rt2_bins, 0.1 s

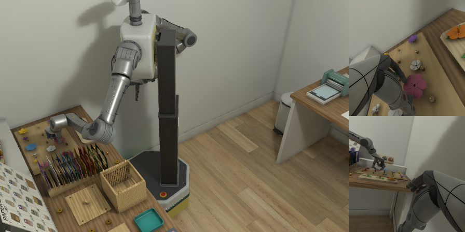R 162 -140 58, 32 54 -78, 87 16 47, 104, tips 9 -10 133, 25 112 135, 6 113 135, -11 113 131. L 521 293 34, 2 2 -100, -78 63 0, 18, tips 16 -26 123, 17 -74 124, 7 -47 75, -11 -43 67. Base. Camera -226 1709 1349, 3 -79 -62, -100 -4 0

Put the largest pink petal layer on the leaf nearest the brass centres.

0 128 128 128 128 128 128 0 128 128 128 128 128 128 128 128 128 128 128 128 115 122 136 128 127 120 246 128 128 128 128 128 128 128 128 128 128 128 128 128 128 128
